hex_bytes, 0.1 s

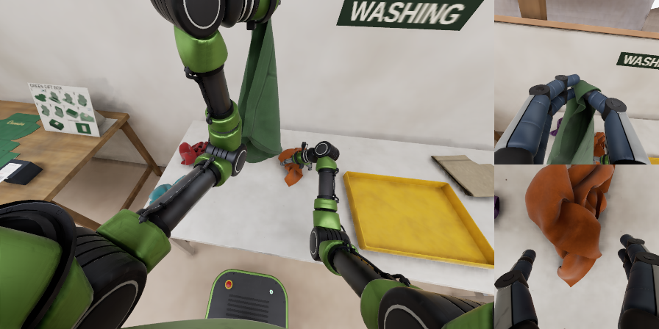R 261 718 551, 5 93 37, 99 0 -15, 126, tips 0 -73 145, 12 72 147, -12 71 147. L 24 68 506, 13 14 98, 99 0 -14, 0, tips 0 5 146, 12 -4 147, -12 -3 147. Base. Head 8 52. Camera 790, 0 79 61, 100 0 0

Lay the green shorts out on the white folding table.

7F6800819800800800000800800800800800800800800800800800800800800800FF2800800800800800800800800800800800800800800
